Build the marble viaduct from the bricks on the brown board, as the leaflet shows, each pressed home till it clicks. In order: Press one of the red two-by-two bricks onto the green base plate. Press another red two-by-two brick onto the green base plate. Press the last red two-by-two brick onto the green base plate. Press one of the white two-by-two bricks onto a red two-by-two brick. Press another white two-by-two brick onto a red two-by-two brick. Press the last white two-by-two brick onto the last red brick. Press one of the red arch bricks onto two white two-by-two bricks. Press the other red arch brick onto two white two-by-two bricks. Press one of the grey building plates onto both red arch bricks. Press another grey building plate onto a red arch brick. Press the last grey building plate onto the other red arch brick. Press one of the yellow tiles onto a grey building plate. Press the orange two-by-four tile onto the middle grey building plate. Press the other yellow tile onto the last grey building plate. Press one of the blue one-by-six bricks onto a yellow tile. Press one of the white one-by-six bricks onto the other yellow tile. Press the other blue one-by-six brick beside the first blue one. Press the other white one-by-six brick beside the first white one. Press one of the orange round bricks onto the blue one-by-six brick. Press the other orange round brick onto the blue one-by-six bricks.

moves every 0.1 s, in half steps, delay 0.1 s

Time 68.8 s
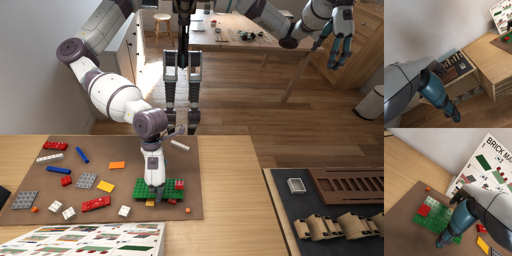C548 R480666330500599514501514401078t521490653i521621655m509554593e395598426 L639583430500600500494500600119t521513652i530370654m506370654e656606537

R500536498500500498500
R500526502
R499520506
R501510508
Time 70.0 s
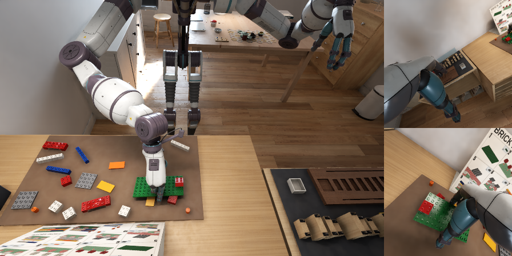C548 R480673334501599514501514401078t521490653i521621655m509554593e394602429 L639583430500600500494500600119t521513652i530370654m506370654e656606537

hold
hold
hold
R504502499
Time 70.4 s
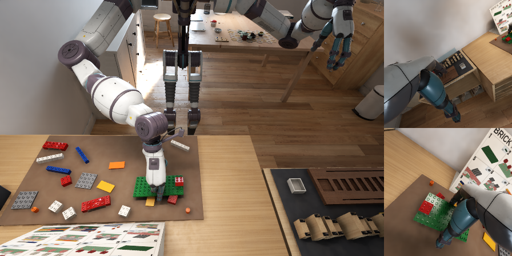C548 R480673334501599514501514401078t521490653i521621655m509554593e393601429 L639583430500600500494500600119t521513652i530370654m506370654e656606537

R506506503
R507512507
R506514511
R504510514
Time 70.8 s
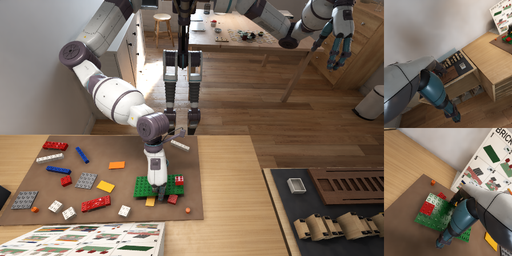C548 R481674335501599514501514401078t521490653i521621655m509554593e394602429 L639583430500600500494500600119t521513652i530370654m506370654e656606537

R500506514
R500502512
R500502514
R500500514
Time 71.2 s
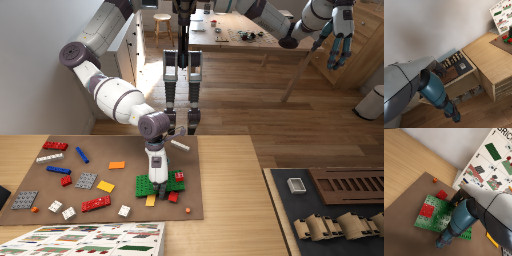C548 R482676337501599514501514401078t521490653i521621655m509554593e393603430 L639583430500600500494500600119t521513652i530370654m506370654e656606537

R498500514
R498500514
R500500514
R500500516
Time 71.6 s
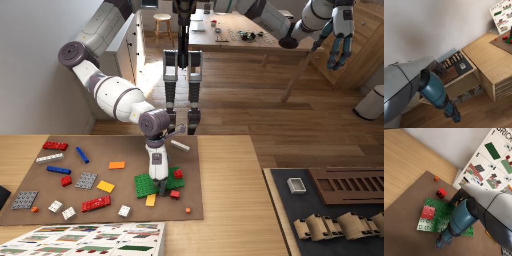C548 R481676341501599514501514401078t521490653i521622655m509554593e391604432 L639583430500600500494500600119t521513652i530370654m506370654e656606537

R499500520
R499500522
R499502524
R499500522e488496504
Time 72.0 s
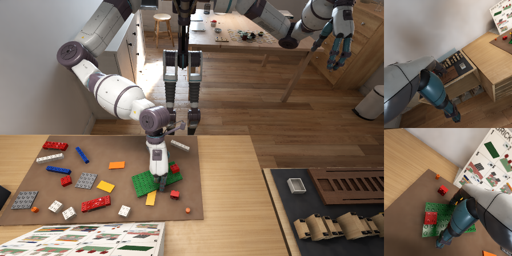C548 R481676345501599514501514401078t521490653i521622655m509554593e389604433 L639583430500600500494500600119t521513652i530370654m506370654e656606537

R499500520
R500498516
R500502516
R499502510
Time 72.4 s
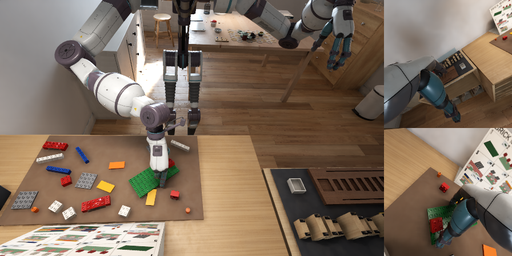C548 R481676349501599514501514401078t521490653i521622655m509554593e386604434 L639583430500600500494500600119t521513652i530370654m506370654e656606537

R499500506
R500490498
R501480494
R501468494
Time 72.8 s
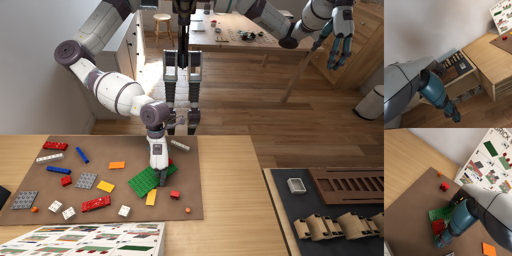C548 R481675350501599514501514401078t521490653i521622655m509554593e386604435 L639583430500600500494500600119t521513652i530370654m506370654e656606537

R499462496
R500474498
R500492500
hold
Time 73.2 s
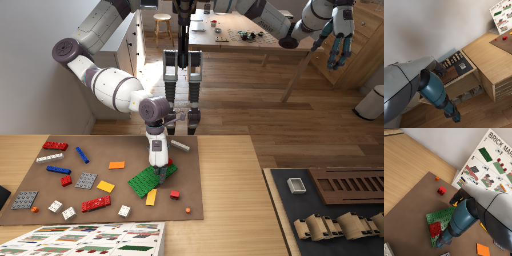C548 R481668349501599514501514401078t521490653i521622655m509554593e385602434 L639583430500600500494500600119t521513652i530370654m506370654e656606537

hold
R491498489
R479498479500498502500
R468498468e494484497
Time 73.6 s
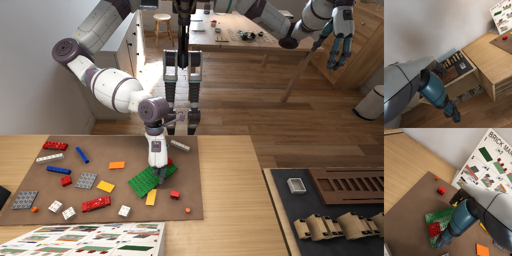C548 R480669348500599514501514401078t521490653i521622655m509554593e385602434 L639583430500600500494500600119t521513652i530370654m506370654e656606537

R461500461e492484497
R458502459e492488499
R461510463
R472514471
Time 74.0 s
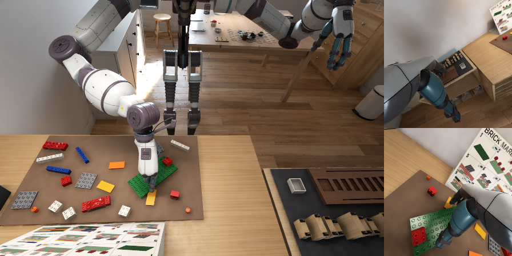C548 R473669341500599514502514401078t521490653i521622655m509554593e384599433 L639583430500600500494500600119t521513652i530370654m506370654e656606537

R483518480
R493520493
R498516498
R498512502
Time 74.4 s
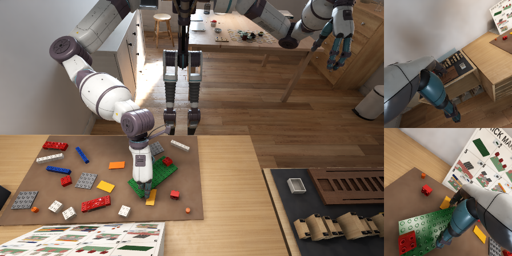C548 R468673336500599514502514401078t521490653i521622655m509554593e384599433 L639583430500600500494500600119t521513652i530370654m506370654e656606537

R495508505
R491504507
R491502511
R490500513
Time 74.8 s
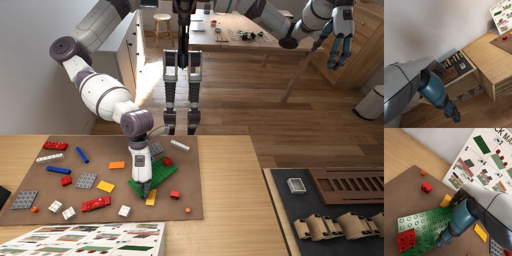C548 R467674338500599514502514401078t521490653i521622655m509554593e383600434 L639583430500600500494500600119t521513652i530370654m506370654e656606537

R488502514
R486504514
R488506516
R490506517i500505499
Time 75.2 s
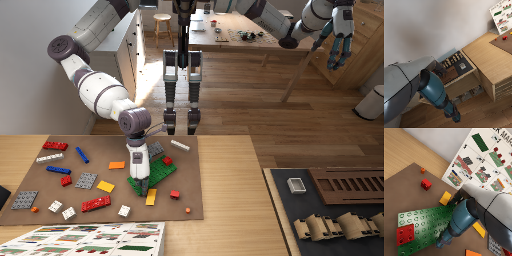C548 R465674340500599514502514401078t521490653i521622655m509554593e380600437 L639583430500600500494500600119t521513652i530370654m506370654e656606537

R490506517
R488504518i500503499
R488504518
R488506518
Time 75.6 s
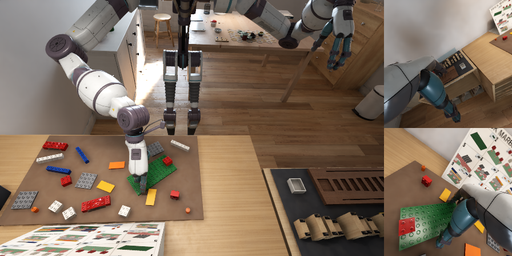C548 R463675344500599512502512401080t521490653i522627654m509554593e377601440 L639583430500600500494500600119t521513652i530370654m506370654e656606537

R490508517e490494503
R492508513
R495506509506502501500
R498496502
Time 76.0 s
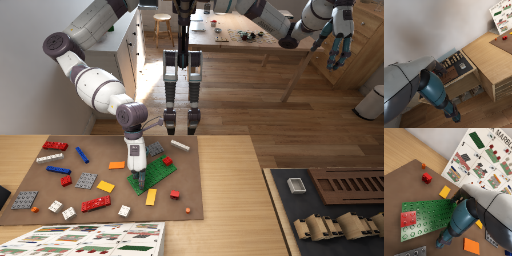C548 R461675347500599512502512401080t521490653i522627654m509554593e373600442 L639583430500600500494500600119t521513652i530370654m506370654e656606537

R499484496
R501468492
R501456494
R502468500
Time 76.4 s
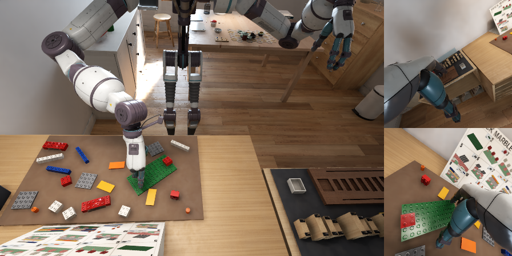C548 R461670347500599514501514401080t521490653i522626654m509554593e373599441 L639583430500600500494500600119t521513652i530370654m506370654e656606537

hold
hold
hold
hold
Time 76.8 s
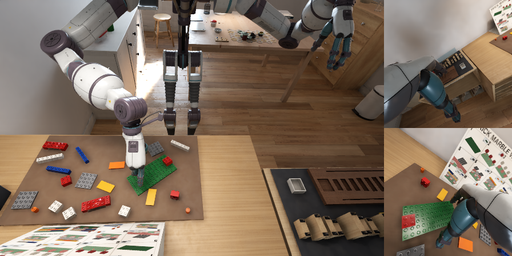C548 R461667347500599514501514401080t521490653i522626654m509554593e373597440 L639583430500600500494500600119t521513652i530370654m506370654e656606537

hold
R503500490
R505500479
R508502471
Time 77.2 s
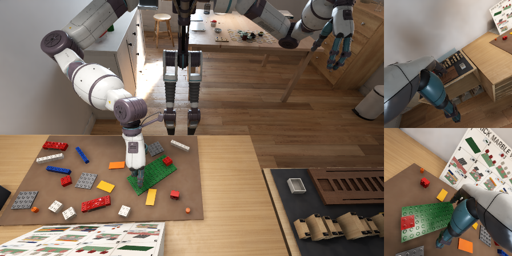C548 R461667346500599514501514401080t521490653i522626654m509554593e374597440 L639583430500600500494500600119t521513652i530370654m506370654e656606537

R510506464
R510512466e522500483
R509516475e519500488
R502522486
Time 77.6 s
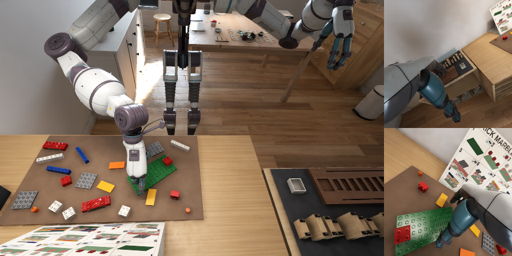C548 R463669339500599515501515401080t521490653i522626654m509554593e379598436 L639583430500600500494500600119t521513652i530370654m506370654e656606537

R501528494
R500530500
R500524500
R498514500
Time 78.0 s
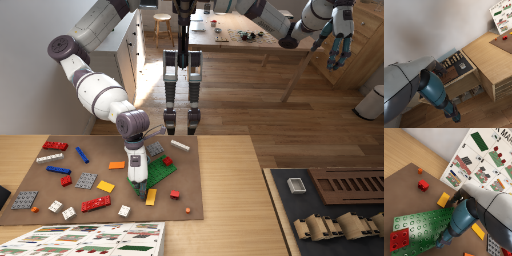C548 R464675337500599515501515401080t521490653i522626654m509554593e381600436 L639583430500600500494500600119t521513652i530370654m506370654e656606537

R498508502
R495502505
R493500509
R491500511
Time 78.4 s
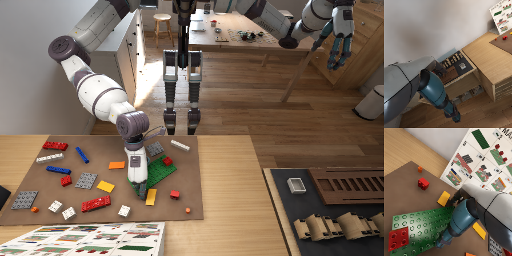C548 R463676338500599514501514401080t521490653i522626654m509554593e381601436 L639583430500600500494500600119t521513652i530370654m506370654e656606537

R490502513
R488500516
R488500518
R488502520
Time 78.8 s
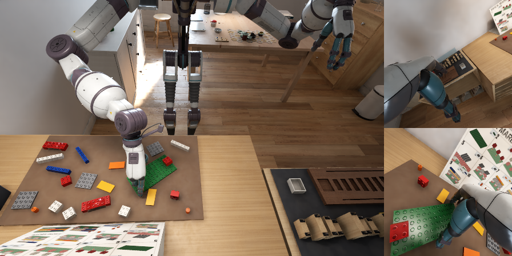C548 R461676341500599513501513401080t521490653i522627654m509554593e378600438 L639583430500600500494500600119t521513652i530370654m506370654e656606537

R486506520
R488510516
R489510511
R493510509
